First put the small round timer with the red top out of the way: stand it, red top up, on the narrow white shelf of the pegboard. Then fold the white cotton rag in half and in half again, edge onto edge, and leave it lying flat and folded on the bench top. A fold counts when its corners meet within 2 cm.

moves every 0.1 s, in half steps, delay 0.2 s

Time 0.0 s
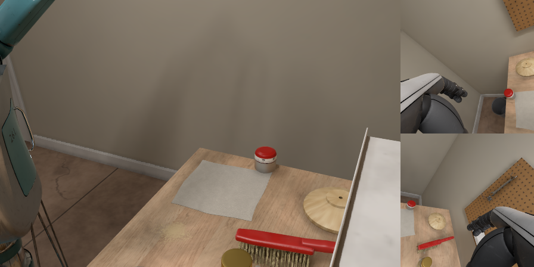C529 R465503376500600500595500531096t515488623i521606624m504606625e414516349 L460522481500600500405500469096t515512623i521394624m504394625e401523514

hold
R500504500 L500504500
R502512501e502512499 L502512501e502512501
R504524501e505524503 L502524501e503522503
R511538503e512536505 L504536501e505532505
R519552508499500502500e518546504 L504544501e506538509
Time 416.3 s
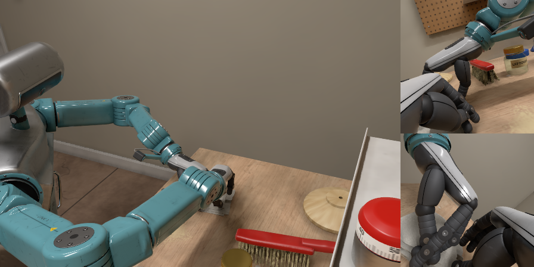C529 R506650439514594531538466586025t515527624i521566626m504567625e451604345 L491652435512583446408530526000t514439617i521453624m505459621e432631534

Lt502505504i499507497m500498503
hold
hold
hold
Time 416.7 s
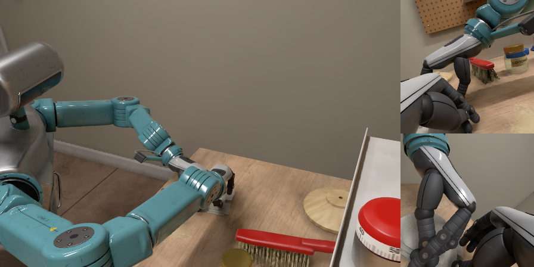C529 R506650439514594531538466586025t515527624i521566626m504567625e451604345 L491653435512583446408530526000t514438617i522454624m505459621e432631533

hold
L500502500
L500504500
hold
hold
hold
hold
hold
L500506500
hold
L500504500
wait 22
L500498500
hold
L501498498
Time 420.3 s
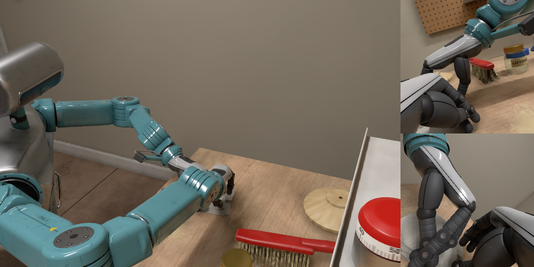C529 R506650439514594531538466586025t515527624i521566626m504567625e451604345 L491653435512583446408530526000t514438618i522454624m505459622e431631533

L499500496
L499502496
L499504496
L499504498
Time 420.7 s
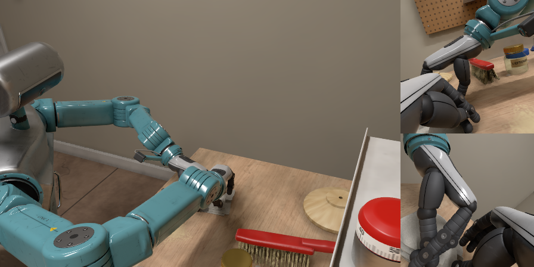C529 R506650439514594531538466586025t515527624i521566626m504567625e451604345 L491653434512583446408530526000t514438618i522454624m505459622e432631533

hold
hold
hold
hold
L500504500
hold
hold
hold
L500506500
hold
hold
L500504500
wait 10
L500496500
L500494500
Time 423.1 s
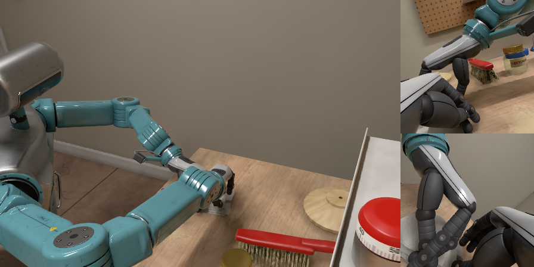C529 R506650439514594531538466586025t515527624i521566626m504567625e451604345 L491653434512583446408531526000t514438618i522454624m505459622e432632533

L500494500
hold
L501498498
hold
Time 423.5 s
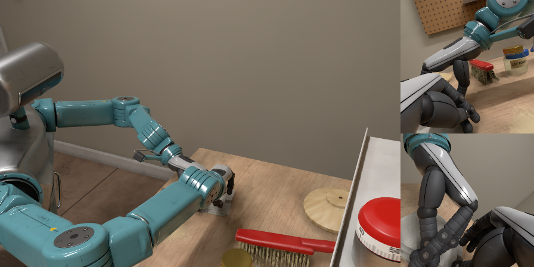C529 R506650439514594531538466586025t515527624i521566626m504567625e451604345 L491652434512583446408530526000t514438618i522454624m505459622e432631533

L501502498t501517507i499496501m499491503
L500504500t501518506
L500508500
L500508500t502516506i499499501
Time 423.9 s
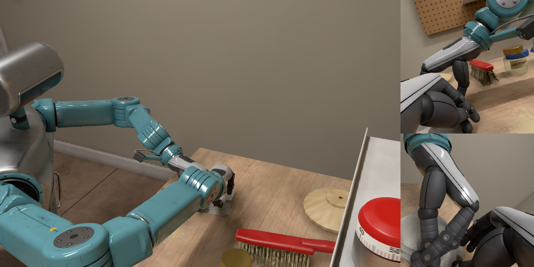C529 R506650439514594531538466586025t515527624i521566626m504567625e451604345 L491652434512583446408530526000t513439618i522452625m505458622e432631532

Lt502513505i499500500m500493503
Lt503505504i499507498m500498503
hold
Lm500498503
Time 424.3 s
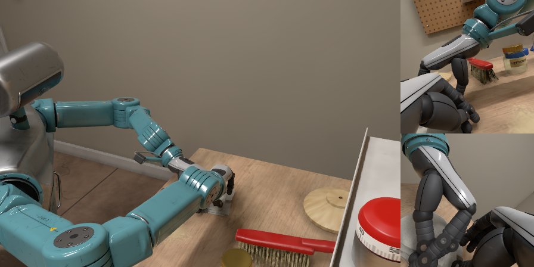C529 R506650439514594531538466586025t515527624i521566626m504567625e451604345 L491654434512583446408530526000t513439617i521453624m505459621e432632532

Lt503504503
hold
L500504500
hold
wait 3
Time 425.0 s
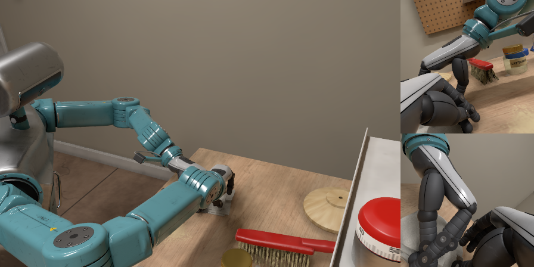C529 R506650439514594531538466586025t515527624i521566626m504567625e451604345 L491653434512583446408531526000t513439619i522452625m505459622e432632533

L500506500
hold
hold
L500504500
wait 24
R502506501
R502510501
R504512501
R504510501
hold
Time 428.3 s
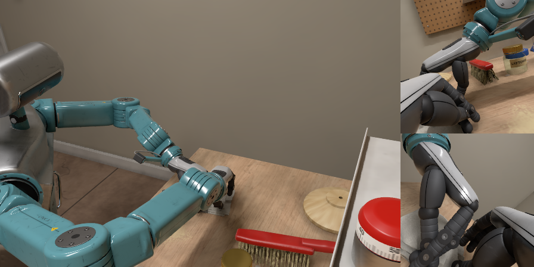C529 R507651439514594531538466586025t515527624i521566626m504567625e452604345 L491653434512583446408530526000t513439619i522452625m505459622e432632533

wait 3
R500502500
hold
hold
R500504500
hold
R501504498
R503504497
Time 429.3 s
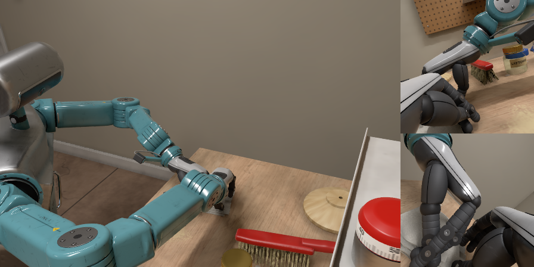C529 R507652440514594531538466586024t515527624i521566626m504567625e452605345 L491653434512583446408531526000t513439619i522452625m505459622e432632533

R505502497
Rt500498501
R504502499
R503502497t499497501 L500506500
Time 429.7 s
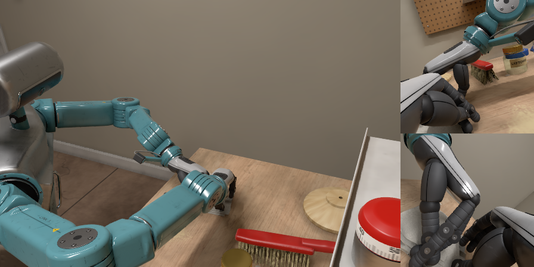C529 R507652439514594531538466586023t516528624i521566626m504567625e452605345 L491653434512583446408531526000t513439619i522452625m505459622e432632533

R503502497
Rt498497500
R504502499
Rt497497500
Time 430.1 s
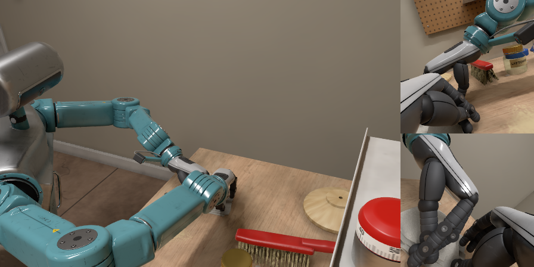C529 R508652439514594531538466586024t517528625i521566626m504567625e452605345 L491653434512583446409531526000t513439619i522452625m505459622e432632533

Rt497497500
hold
hold
Rt498497501
hold
hold
hold
hold
hold
hold
hold
hold
hold
hold
Rt498497500
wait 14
Rt498498500
hold
hold
hold
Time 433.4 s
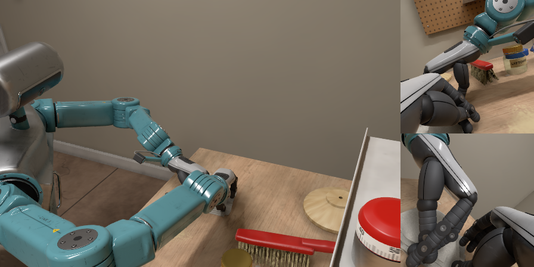C529 R508652439514594531538466586025t515527625i521566626m504567625e452605345 L491653434512583446409531526000t514439619i522452625m505459622e432632533

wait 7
Rt498498501
hold
hold
hold
hold
hold
hold
Rt498497500
hold
hold
hold
hold
R501504498
R503502497
R503502497
R503502497
R503502495
Rt499497500
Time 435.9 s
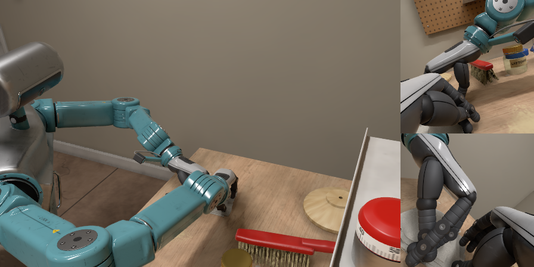C529 R508652438514594531538466586025t515527624i521566626m504567625e452605345 L491653434512583446409531526000t514439619i522452625m505459622e432632533

R501502498
R501502498t499498500
hold
hold
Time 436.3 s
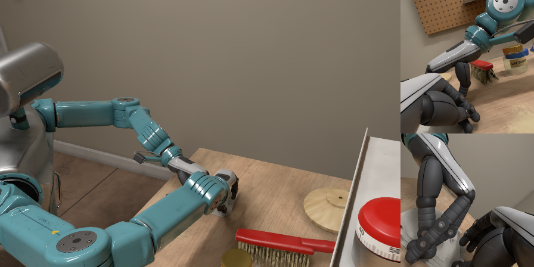C529 R509652437514594531538466586025t515526624i521566626m504567625e452606345 L491653434512583445409531526000t514439619i522452625m505459622e432632533

hold
hold
hold
hold
hold
Rt500499501
hold
hold
hold
hold
hold
hold
Rt499498500
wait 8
Rt499499500
hold
hold
hold
hold
R502498499 L502500499
R502492499 L500496500
R500488500 L500492500
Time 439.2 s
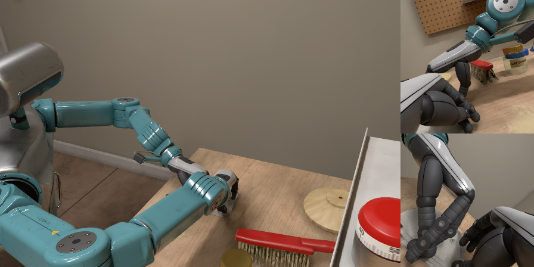C529 R509652437514594531538466586025t515527624i521566626m504567625e452606345 L491653434512583446408531526000t514439619i522452625m505459622e432632533

R498488501t500499500 L498492501
R495490503t501501500 L497494503
R493494504 L493496506
R489496507 L491498506
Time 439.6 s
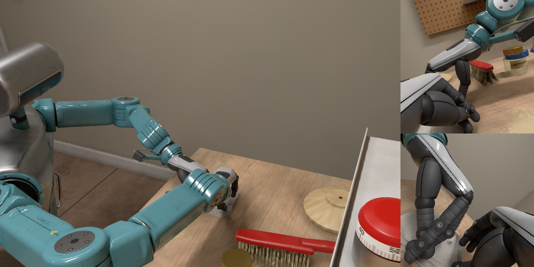C529 R509650437514594531538466586026t514526624i521566626m504567625e451605344 L490652434512583446408530526000t514439619i522452625m505459623e432631533

R487500507 L489500507t502517506i499497501m500491503
R486502508 L491500504t502518506
R486502508 L495500503
R489500507 Lt501518506
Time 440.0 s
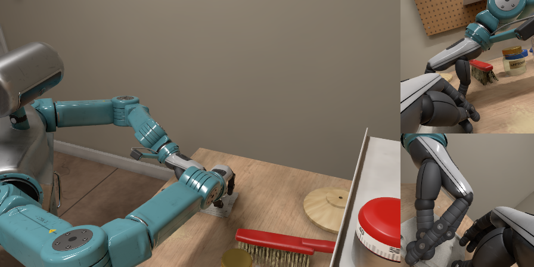C529 R506650439514594531538466586025t515527624i521566626m504567625e451604344 L488652435512583446408530526000t514439619i522451625m505458622e431631534

R493502506 Lt501517506i499500500
Lt502516506m499492504
Lt502514506i499501500
Lt501516506i499499500
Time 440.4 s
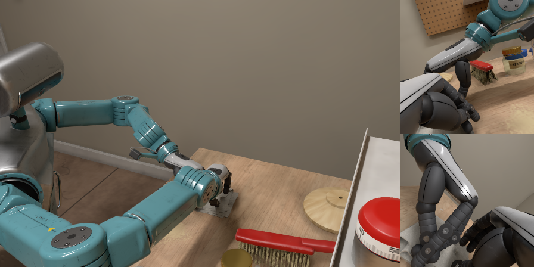C529 R504650440514594531538466586025t515527624i521566626m504567625e451603344 L488652436512583446408530526000t514439618i522451625m505459621e431631535

Lt502517507m499491505
hold
Lt502516507m499491505
hold
hold
hold
hold
hold
hold
hold
hold
hold
hold
hold
hold
hold
Lt502516506
hold
hold
hold
Lt502515506i499499500
hold
hold
hold
Lt502514506i500499500
hold
hold
Li499499500
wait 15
L498500501499500498500
L498500499499498496500
L498502499497496495500
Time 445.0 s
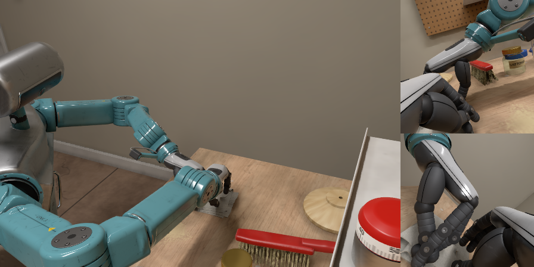C529 R504650440514594531538466586025t515527624i521566626m504567625e451603344 L488652436512583446408530526000t513441617i521452625m505460621e431631535

L499502496497496495500
L499500498496496493500
L498500499496496493500
L498506501
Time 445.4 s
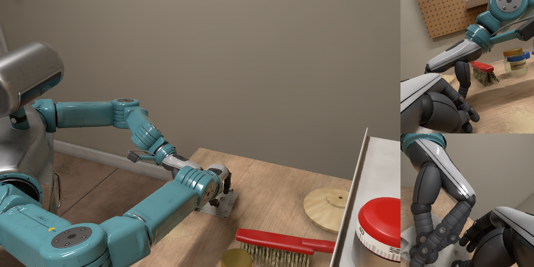C529 R504650440514594531538466586025t515527624i521566626m504567625e451603344 L488652435517581444409534523000t513441617i521452625m505460621e431634535

L500510500
Lt503504504i499509497m500497503
Lt503503504
L500502500
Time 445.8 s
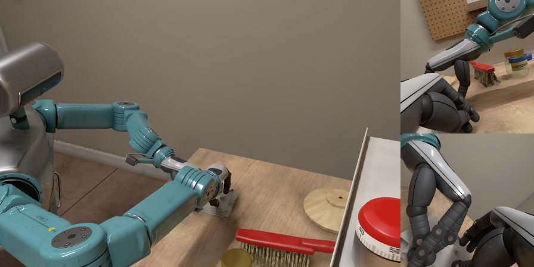C529 R504650440514594531538466586025t515527624i521566626m504567625e451603344 L488653435519580443410537521000t513441617i521452625m505460621e430637535

Lm500498502
Lt502504502
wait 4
L500504500
hold
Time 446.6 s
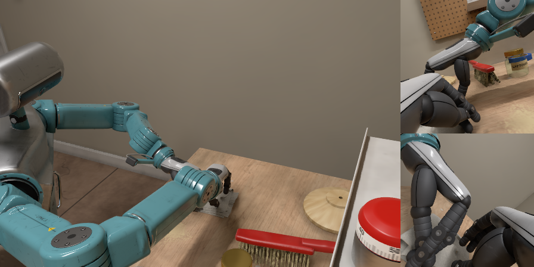C529 R504650440514594531538466586025t515527624i521566626m504567625e451603344 L488653435519580443410537522000t514440619i523453625m505459622e430637535

hold
hold
hold
hold
L502506499
hold
L500504500
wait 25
R498504501
R496508501
R496508501
R498506501
R498504501
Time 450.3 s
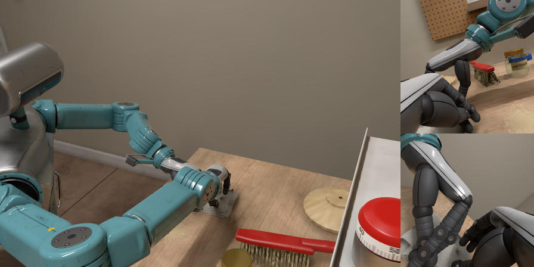C529 R504650440514594531538466586025t515527624i521566626m504567625e451603344 L488653435520580443410537522000t514440619i523453625m505459622e430637535

hold
hold
hold
hold
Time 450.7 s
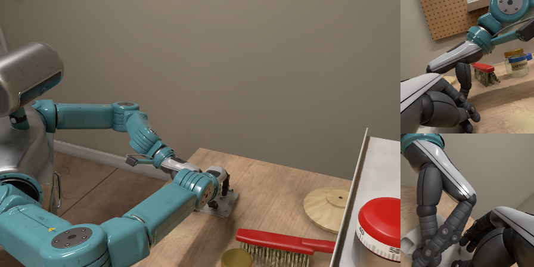C529 R503651440514594531538466586025t515527624i521566626m504567625e451604344 L488653435520580443410537522000t514440619i523453625m505459622e430637535

R502502499
hold
R500502500
R500502500
R502502499
R504502499
R504502499
R506504498
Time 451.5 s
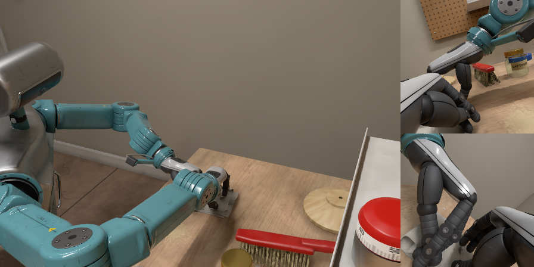C529 R503652440514594531538466586025t515527624i521566626m504567625e451604344 L488653435520580443410537522000t514440619i523453625m505459622e430637535

hold
R506502498
R506502498t499499500
R506502498
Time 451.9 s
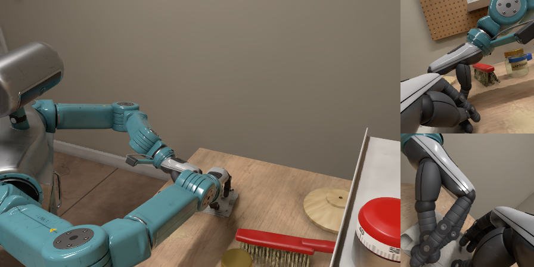C529 R504652440514594531538466586024t516527624i521566626m504567625e451604345 L488653435520580443410537522000t514440619i523453625m505459622e430637535

R506502498
R506502498
R506502498t498498500
R505502497
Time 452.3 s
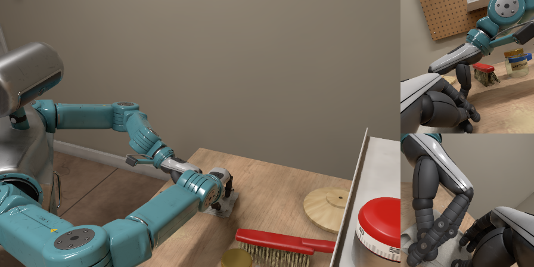C529 R505652440514594531538466586024t516528624i521566626m504567625e451605345 L488653435520580443410537522000t514440619i523453625m505459622e430637535

hold
hold
hold
hold
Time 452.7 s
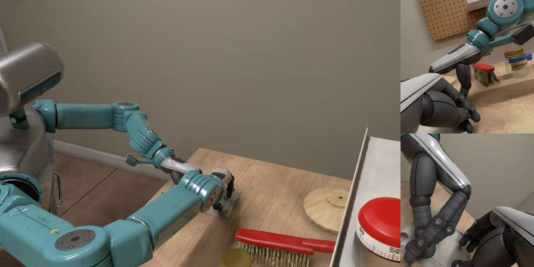C529 R506652439514594531538466586025t515527624i521566626m504567625e451605345 L488653435520580443410537522000t514440619i523453625m505459622e430637535

hold
hold
Rt499497501
hold
hold
hold
hold
hold
hold
Rt499497500
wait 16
Rt499497501
hold
hold
hold
hold
hold
hold
hold
hold
Rt500497500
hold
R504502501
hold
R506502498
R506502498
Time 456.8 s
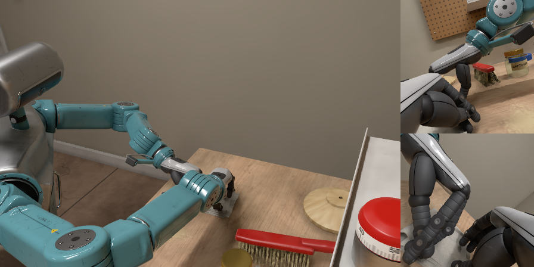C529 R506652439514594531538466586026t516526624i521566626m504567625e451605345 L488653435520580443410537522000t514440619i523453625m505459622e430637535

R508502498t498499500
R508500498
R508500498t497499500
R506502500
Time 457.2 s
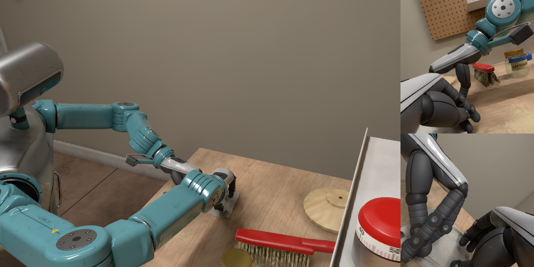C529 R507652439514594531538466586026t517526624i521566626m504567625e452605345 L488653435520580443410537522000t514440619i523453625m505459622e430637535

R506502500t498499500
R506500498
R506502498t499500500
R506502498
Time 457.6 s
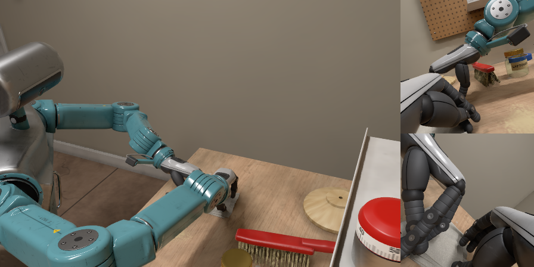C529 R509652439514594531538466586026t515526624i521566626m504567625e452606345 L488653435520580443410537522000t514440619i523453625m505459622e430637535

R506502500
R506502500
R506500498
R506502498t499500500
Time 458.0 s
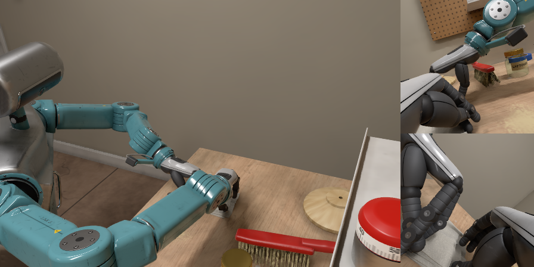C529 R510652438514594531538466586026t515526624i521566626m504567625e452606346 L488653435520580443410537522000t514440619i523453625m505459622e430637535

hold
Rt499501501
hold
hold
Rt499500500
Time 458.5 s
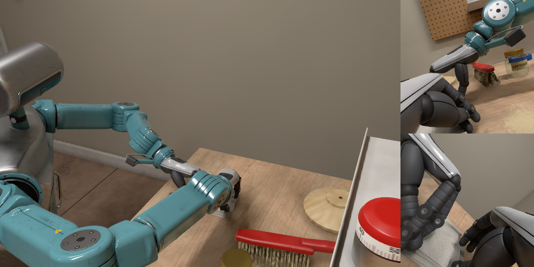C529 R510652438514594531538466586025t515527625i521566626m504567625e453606346 L488653435520580443410537522000t514440619i523453625m505459622e430637535

hold
hold
hold
Rt499499499
hold
hold
hold
Rt499499500
hold
hold
hold
hold
hold
Rt500499501
hold
hold
hold
hold
Rt499499500
hold
hold
hold
hold
hold
hold
hold
hold
hold
Rt499498500
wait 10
R502500499t500499500i500498500
R502496499t500505500i500494500m500495500 L501498498
R500494500 L499490498
R500492500m500495500 L500482500
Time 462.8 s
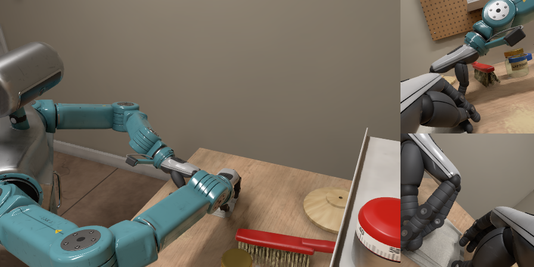C529 R510652438514594531538466586024t515527624i521566626m504567625e453606346 L488653435520580443410537522000t514440619i523453625m505459622e430637535

R500492500502500499500t500501500i500498499m501500500 L502476506
R499494498506500498500t500504499i499495499m500499500 L506476521
R498500494507500496500t500501500i499500500m500498500 L511476532
R498500492505500497500t500502500i500499500m500499500 L516480539
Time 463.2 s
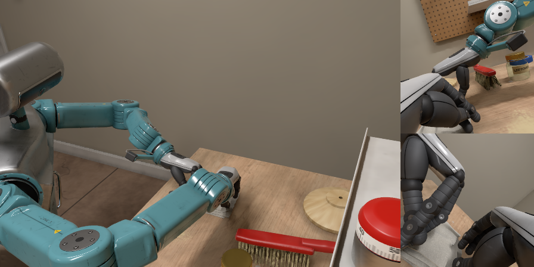C529 R510650438514594532538465586015t515531624i521560625m505562625e453606346 L488649436519580444410537522000t514440619i523453625m505459623e430635535

R498500492506500498500t500505499i500498499m500498499 L518486539
R497502495t500501500i500501500m500499500 L522490538502500501500t501516506i498497501m499491503
R495502495504500499500 L526492535505502505500t501517505
Rt500498501 L527494532506504507500e497468511
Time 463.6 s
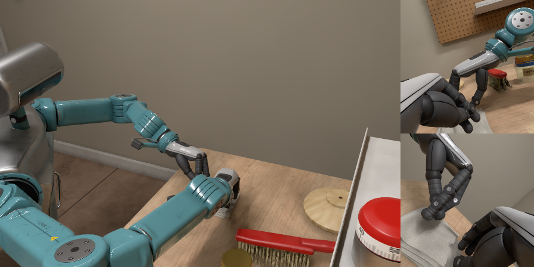C529 R510650437516592536537461584009t515535624i521557625m504560625e451608343 L491645444519580443410537522000t514440619i523453625m505459622e429632541

L529496532505504505500
L531496531505504505500t502514506i499501500
L533498531503504505500t502512505i499501499m500492504
L533500524503504505500t502514506i499500500m500491505
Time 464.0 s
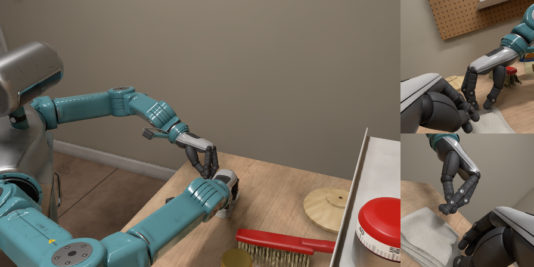C529 R509650436516591537537459584011t515534625i521560625m504560625e450609342 L497644451515583446409533525000t513441618i522451625m505459621e428626543

L534502518505502505500t502515506
L536504505505502505500t502514506m499491505
L540506494505502505500t502513506
L543508484505502505500
